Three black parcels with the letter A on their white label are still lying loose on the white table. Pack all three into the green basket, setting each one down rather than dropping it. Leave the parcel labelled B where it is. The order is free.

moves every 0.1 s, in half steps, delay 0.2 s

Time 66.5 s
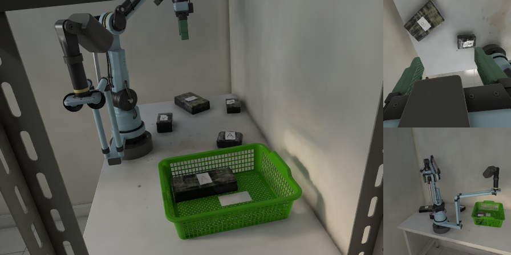C527 R487554562500600500511500401094

hold
R506508500500494500500
R515522500500486500500
R524540499500476500500
R533552498500470500500
R539558499500464500500
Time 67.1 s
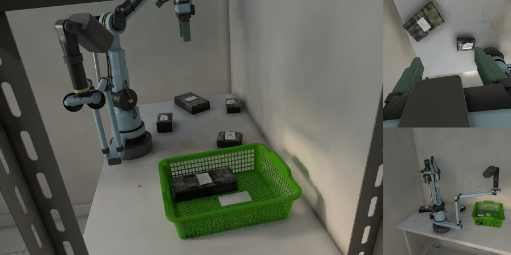C527 R490558561500600500520500402094

R541562500500460500500
R543564500500460500500
R544564499500460500500
R544564499500460500500
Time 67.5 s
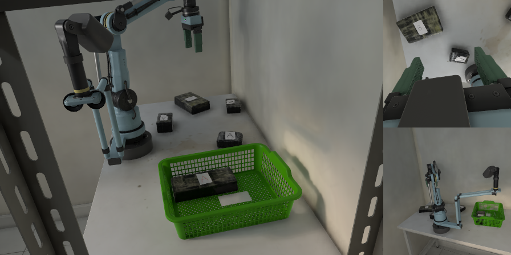C527 R498571561500600500545500411094

R542564498498460499500
R541564500498460499500
R543566500500460500500
R543566500501460498500
